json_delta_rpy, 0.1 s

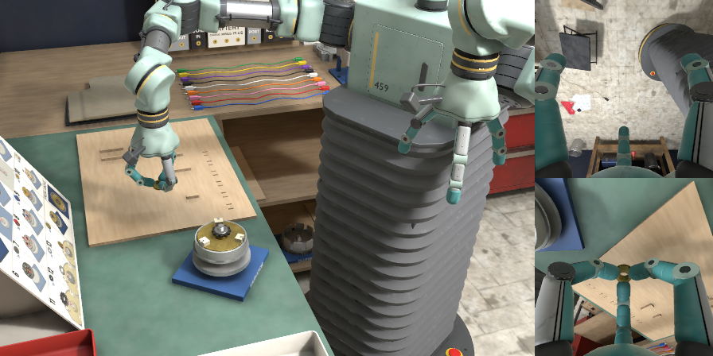R 544 -276 906, 0 -1 -100, -15 -99 0, 14, tips 0 -15 131, 13 8 131, -13 7 132. L 401 272 1133, 0 0 -100, 0 -100 0, 142, tips 0 82 147, 71 -41 147, -71 -41 147. Base. Camera 1159 588 1601, -62 -57 -54, -68 73 2

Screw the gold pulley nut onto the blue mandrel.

{"right": {"position": {"x": -1.5, "y": 27.8, "z": 0.0}, "rotation": {"roll": 0.1, "pitch": 0.1, "yaw": 9.5}, "grip": 0.00}}
